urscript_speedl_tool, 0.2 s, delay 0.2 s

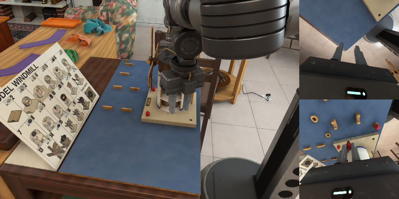R 101 538 948, -6 94 -33, 99 1 -16, 15. L 90 428 521, 0 100 0, 93 0 37, 34. Base. Camera 661, 1 61 79, 100 -1 0

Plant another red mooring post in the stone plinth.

speedl(in_tool([-0.080, 0.173, 0.114, 0.00, 0.00, 0.00]), a=5) # right
rq_move(255) # right
speedl(in_tool([0.000, 0.000, 0.000, 0.00, 0.00, 0.00]), a=5) # left
rq_move(175) # left
set_base([0.000, 0.000, 0.00])
